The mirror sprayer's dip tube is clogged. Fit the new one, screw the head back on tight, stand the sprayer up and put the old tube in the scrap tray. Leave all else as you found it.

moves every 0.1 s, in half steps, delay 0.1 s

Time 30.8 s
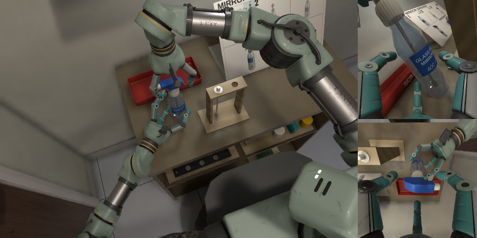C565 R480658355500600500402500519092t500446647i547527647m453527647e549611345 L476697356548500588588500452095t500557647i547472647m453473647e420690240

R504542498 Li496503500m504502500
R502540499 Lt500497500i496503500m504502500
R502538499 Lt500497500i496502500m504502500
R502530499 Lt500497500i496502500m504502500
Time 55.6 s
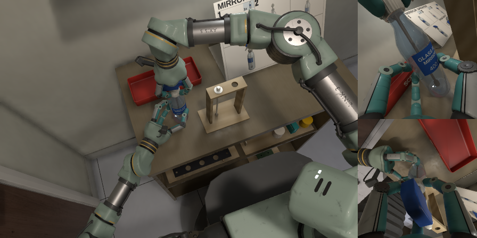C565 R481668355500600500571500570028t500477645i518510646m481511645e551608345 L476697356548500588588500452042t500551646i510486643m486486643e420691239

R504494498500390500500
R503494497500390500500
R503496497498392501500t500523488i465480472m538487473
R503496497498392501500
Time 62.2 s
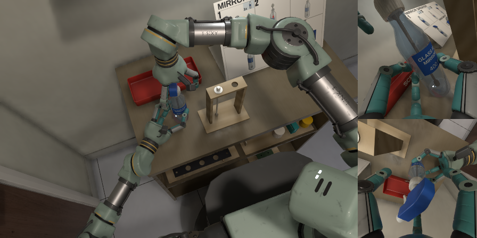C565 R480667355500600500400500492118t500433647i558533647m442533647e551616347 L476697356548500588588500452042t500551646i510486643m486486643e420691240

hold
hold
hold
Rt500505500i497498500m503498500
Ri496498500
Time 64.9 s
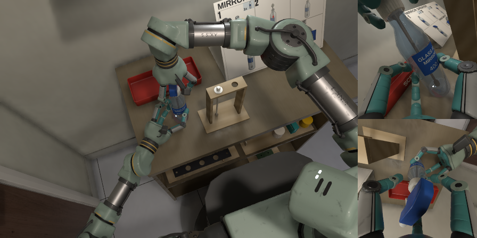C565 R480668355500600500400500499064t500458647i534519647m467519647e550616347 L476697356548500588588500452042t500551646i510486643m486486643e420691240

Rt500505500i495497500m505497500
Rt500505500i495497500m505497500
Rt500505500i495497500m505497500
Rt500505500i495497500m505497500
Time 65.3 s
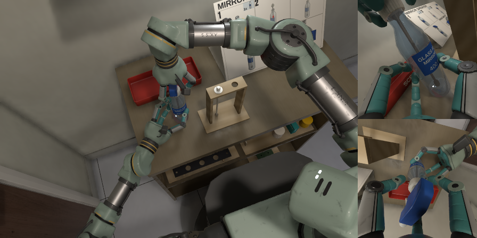C565 R480668355500600500400500499051t500464647i528517647m473516647e550616347 L476697356548500588588500452042t500551646i510486643m486486643e420691240

Rt500505500i495497500m505497500
Rt500505500i495497500m505497500
Rt500505500i495497500m505497500
Rt500505500i495497500m505497500
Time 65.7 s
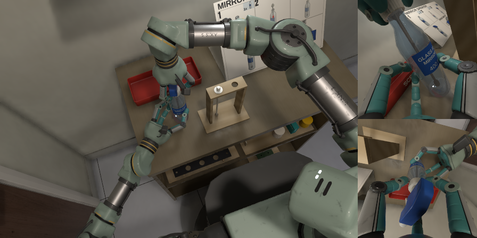C565 R480668355500600500400500499036t500471647i522513647m479512647e550616347 L476697356548500588588500452042t500551646i510486643m486486643e420691240

Rt500505500i495497500m501499500
Rt500501500i498499499m502498499
Rt500511495i485491492m516490491
Rt500522489i473484482m529483481
hold
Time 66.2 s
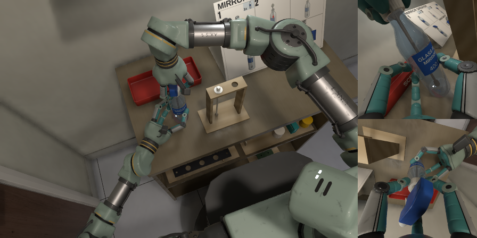C565 R480668355500600500400500499030t500475646i519511646m482511647e550616347 L476697356548500588588500452042t500551646i510486643m486486643e420691240

hold
Rm525484483
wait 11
R505496496500482500500
R505496496500462500500
R505496496500432500500
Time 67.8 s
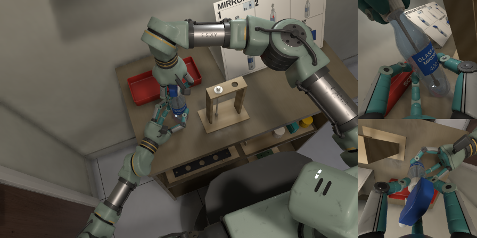C565 R480668355500600500400500494028t500476646i517512646m482510646e551616347 L476697356548500588588500452042t500551646i510486643m486487643e420690240

R505494496500410500500t500523489i474481482m529484481
R505494496500396500500t500523488i474480481m530484480
R506494498500392500500t500524488
R504494498500392500500t500525487i474479480m531484479 Lt500459489i480519482m518516485
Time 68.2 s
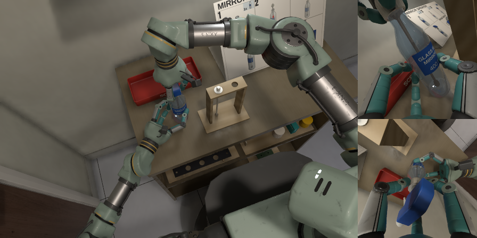C565 R481668354500600500417500445028t500475646i517512646m482509646e551614347 L476697356548500588588500452042t500551646i511487643m486487643e420691240

R504494500500392500500i473479479m532484478
R504494498498392501500
R506494498500390500500t500526486i472478478m532483477 Li484522483m514519487
R506494498500390500500t500527485i471478477m533483476 Lt500461488i487523485m510520489
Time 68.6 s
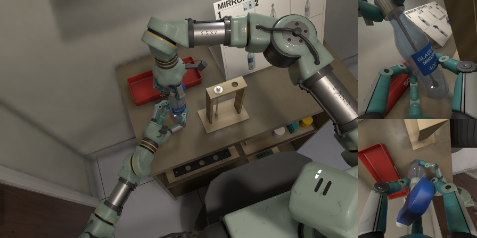C565 R480668354500600500460500409028t500475646i517512646m482509646e551612346 L476697356548500588588500452040t500549646i506484641m491484640e420691240

R506494498501390502500
R504494500500392500500t500529484i469476474m535482473
R506494500500392500500e497500497 Li488523486m509521490
R506494500500390500500
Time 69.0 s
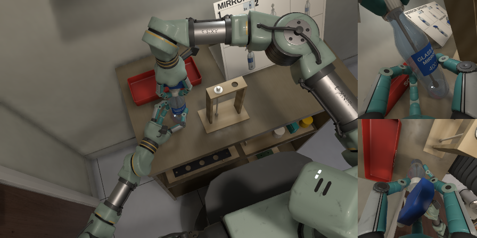C565 R481668354500600500524500403027t500476646i517512646m482510646e551611346 L476697356548500588588500452040t500549646i506484640m492484640e420691240

R506494500500394500500
R504494500500408500500 Li489524487m508521491
R504498498500430500500
R504498498500458500500
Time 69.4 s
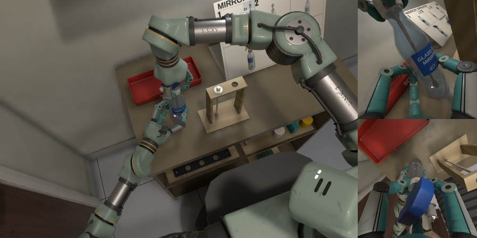C565 R481667355500600500580500440027t500476646i518511646m483510646e551610346 L476697356548500588588500452040t500549646i506484640m491484640e420691240

R504498498501480502500
Li490524487m507522491
hold
hold
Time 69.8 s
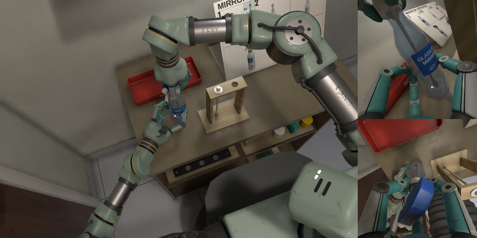C565 R481668355500600500587500451027t500476646i518511646m483510646e552609346 L476697356548500588588500452040t500549646i505484640m491484640e420691240

R503494497 Li491525488m506522492
R503490497
R503488497i469476474m534481475
R503488497
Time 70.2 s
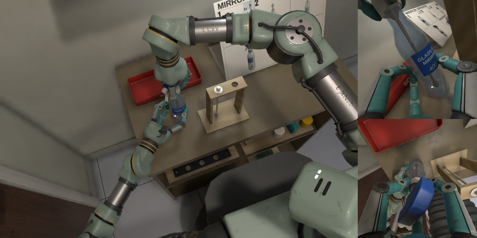C565 R481667355500600500587500451027t500476646i518511646m483510646e552609346 L476697356548500588588500452040t500549646i505484640m491484640e420691240

Li493525489m505523492
R504494498
hold
Li486521485m513518488
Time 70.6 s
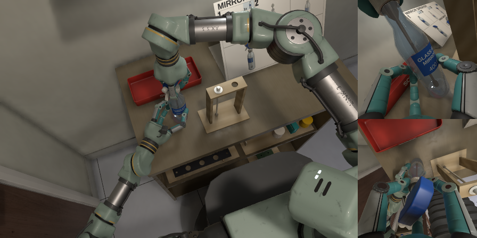C565 R481666354500600500587500451027t500475646i519510646m484510645e552608345 L476697356548500588588500452040t500549646i505484641m491484641e420691240

Rt500529483i467477473m531480475
R504496498
R504492498
R502486499
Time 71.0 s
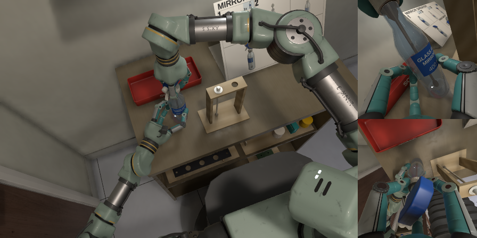C565 R481666355500600500587500451027t500475646i519510646m484510645e552608345 L476697356548500588588500452040t500548646i505484640m491484640e420691240

R502478499
R502470499
R504466498
R504464498
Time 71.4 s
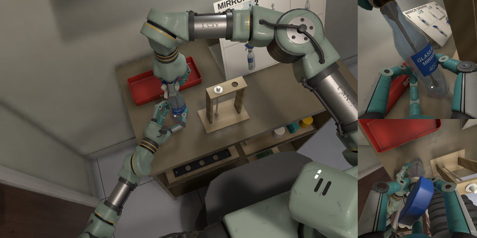C565 R481662355500600500587500451027t500475646i519510646m484510645e551607344 L476697356548500588588500452040t500548646i505484640m491484640e420691240

R504464498m531480476
R504464498
R503468497
R503474497
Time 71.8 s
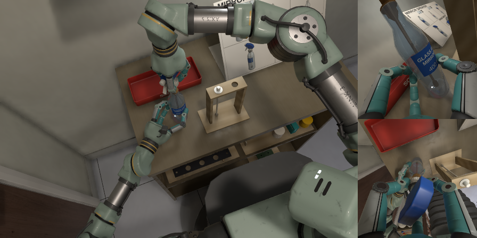C565 R481656355500600500587500451027t500475646i519510646m484510645e551603342 L476697356548500588588500452040t500548646i505484640m491484640e420691240

hold
hold
hold
hold
R519490499 Lt500466491i488515489m511512492
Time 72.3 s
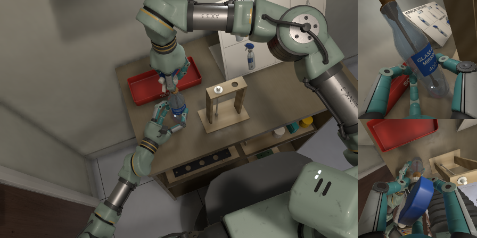C565 R481654355500600500587500451027t500475646i519510646m484510645e550602341 L476697356548500588588500452040t500548646i505484640m491484640e420691240

R535482501 Lt500485499i507503502m492500503
R555470503500500500500 Lt500509501i536487508m466486507
R568464502 Lt500518500i547481507m456481506
R584464504 Lt500521499i552479501m454480501
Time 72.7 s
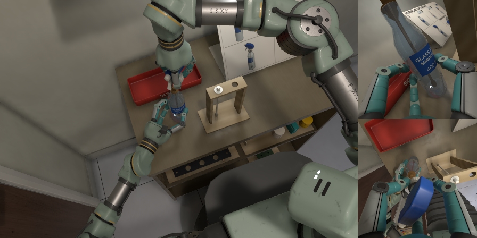C565 R488650355500600500587500451027t500475646i519510646m484510645e558598344 L476697356548500588588500452076t500555647i531474648m466473648e420691240

R597472503t500530483m530480477 Lt500513499i530491498m474493499
R604482504 Lt500503500i512500498m490501499
R606488504 Li501504500m499504500
R604494506
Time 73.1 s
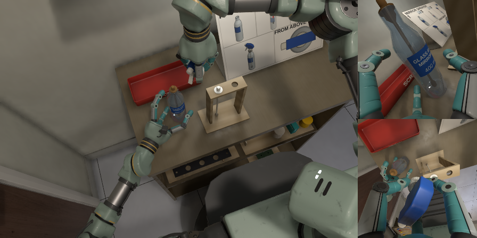C565 R502647356499600500587501451027t500475646i519510646m484510645e571595348 L476697356548500588588500452119t500567647i559465646m441466646e420691240

R603496507
R603496507e592506518
R603496507 Li499500500
R606496505
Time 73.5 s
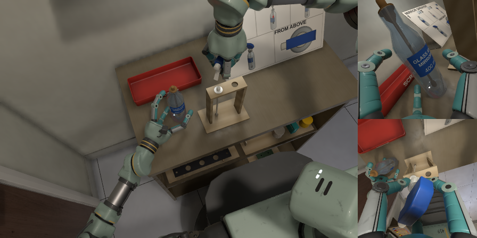C565 R520646358499600500587501451027t500475646i519510646m484510645e588594352 L476697356548500588588500452116t500566647i558467646m443467646e420691240

R609498506
R608498505
R608498505
R606494504
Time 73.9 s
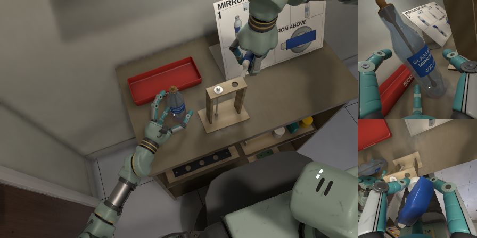C565 R538646359499600500587501451027t500475646i519510646m484510645e606595352 L476697356548500588588500452116t500566647i557467646m443467646e420690240

R606492504
R601492503
R597496503
R581500503
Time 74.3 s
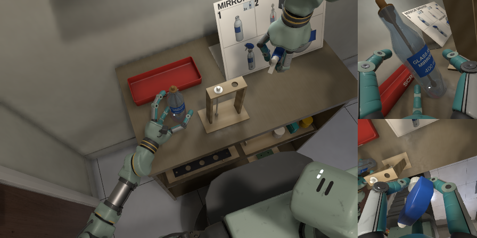C565 R558646360499600500587501451027t500475646i519510646m484510645e627597348 L476697356548500588588500452116t500566647i557467646m443467646e420690240

R563502500m529479478
R537500500
hold
hold
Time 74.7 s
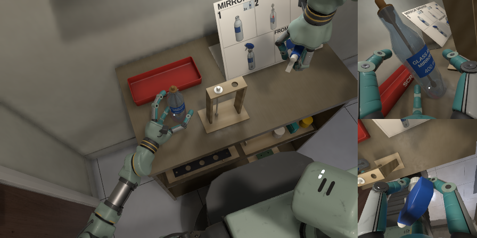C565 R566646360499600500587500451027t500475646i518510646m483509646e635598346 L476697356548500588588500452116t500566647i557467646m443467646e420690240

R501498497
hold
hold
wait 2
L505494496
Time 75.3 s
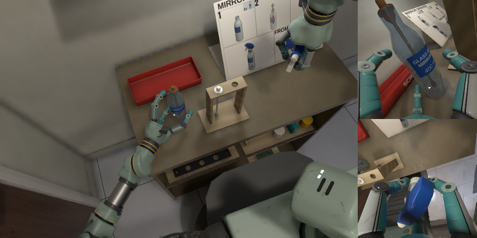C565 R566646360500600500587500451027t500475646i518510646m483509646e635598345 L476697356548500588588500452116t500566647i557467646m443467646e420690240

hold
hold
hold
R501498497 L493492483498500501500
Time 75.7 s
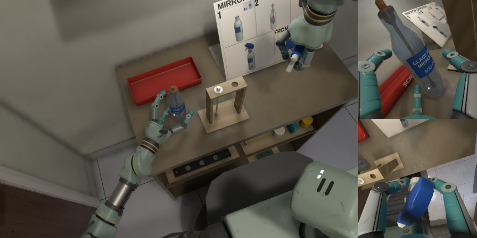C565 R566646360500600500587500451027t500475646i518510646m483509646e635598346 L477696355548500588588500452116t500566647i557467646m443467646e421692239

L480488467494500502500
L465482447492500506500
L460478441490500506500
L467472447488500507500
